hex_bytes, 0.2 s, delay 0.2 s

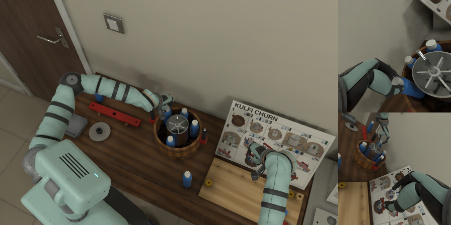R 272 1062 416, 0 100 0, -27 0 96, 20, tips 13 16 105, 13 62 105, 6 37 62. L -51 1171 703, 0 100 0, -63 0 -78, 17, tips 13 -25 105, 17 -55 105, 3 -55 105. Base. Camera 1352, -3 86 50, 100 4 0

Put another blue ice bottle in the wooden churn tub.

800800800800800800BF5800800800800800800800800800800800800800800800F80800800800800800800800800800800800800
